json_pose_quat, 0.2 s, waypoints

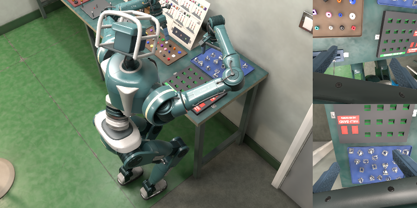R 456 -73 214, 0 -1 -100, -26 96 -1, 110. L 361 243 197, -1 -33 -94, -10 -94 33, 110. Base. Camera -390 -933 1343, 31 54 -78, 82 -56 -7
{"right": {"position": [0.456, -0.073, 0.214], "rotation": [0.000, 0.134, -0.991, 0.004], "gripper": 0.110}, "left": {"position": [0.361, 0.243, 0.197], "rotation": [0.169, 0.984, -0.050, 0.004], "gripper": 0.110}, "base": [0.000, 0.000, 0.000]}

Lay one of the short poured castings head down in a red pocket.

{"right": {"position": [0.455, -0.073, 0.215]}, "left": {"position": [0.360, 0.243, 0.197]}, "base": [0.028, 0.025, 0.023]}
